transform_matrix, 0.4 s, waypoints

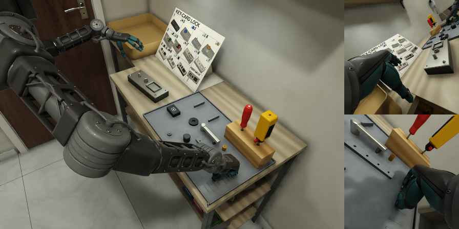R 493 -580 3, 1 -9 -100, 100 3 0, 16, tips 17 25 106, 17 69 107, 6 43 74, -10 40 66. L 521 244 94, 35 -35 -87, -62 60 -50, 96, tips 15 12 123, 21 -106 124, 4 -106 125, -13 -107 122. Base. Camera 93 -871 783, 37 60 -71, 85 -53 -1
right matrix: -0.025 1.000 0.006 0.493 0.996 0.026 -0.087 -0.580 -0.087 0.003 -0.996 0.003; gripper: 0.016; thumb: 0.017 0.025 0.106; index: 0.017 0.069 0.107; middle: 0.006 0.043 0.074; ring: -0.010 0.040 0.066
left matrix: -0.698 -0.623 0.354 0.521 -0.716 0.603 -0.351 0.244 0.005 -0.498 -0.867 0.094; gripper: 0.096; thumb: 0.015 0.012 0.123; index: 0.021 -0.106 0.124; middle: 0.004 -0.106 0.125; ring: -0.013 -0.107 0.122
base: 0.000 0.000 0.000

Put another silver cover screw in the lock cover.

right matrix: -0.025 1.000 0.000 0.491 0.996 0.025 -0.088 -0.580 -0.088 -0.002 -0.996 0.001; gripper: 0.008; thumb: 0.017 0.029 0.106; index: 0.017 0.062 0.108; middle: 0.007 0.043 0.074; ring: -0.010 0.040 0.065
left matrix: -0.698 -0.623 0.354 0.520 -0.716 0.603 -0.351 0.244 0.005 -0.498 -0.867 0.094
